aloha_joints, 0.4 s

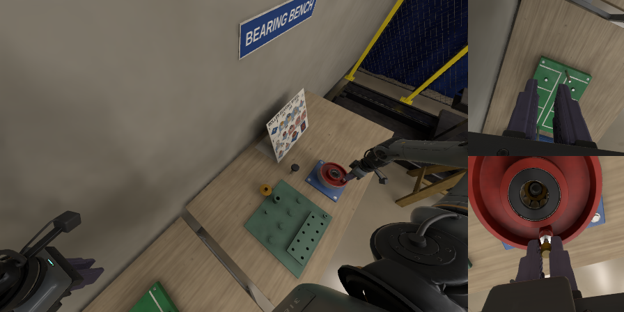R joints 40 98 -101 78 -30 16 72, 143 -733 990, 0 0 -100, 11 -99 0, 13. L joints 145 49 -125 133 -74 31 -78, 358 240 1352, 0 0 -100, -91 -42 0, 21. Torso joints 647. Base. Head -34 59. Camera 216 -38 1765, 42 -29 -86, -57 -82 0
[2.526, 0.848, -2.176, 2.314, -1.287, 0.543, -1.357, 0.22, 0.698, 1.709, -1.762, 1.362, -0.530, 0.287, 1.263, 0.13, 0.647, 0.000, 0.000, 0.000, -0.602, 1.031]

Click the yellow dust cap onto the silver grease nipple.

[2.526, 0.848, -2.176, 2.314, -1.287, 0.543, -1.357, 0.22, 0.686, 1.675, -1.782, 1.331, -0.497, 0.292, 1.277, 0.00, 0.647, 0.000, 0.000, 0.000, -0.602, 1.031]
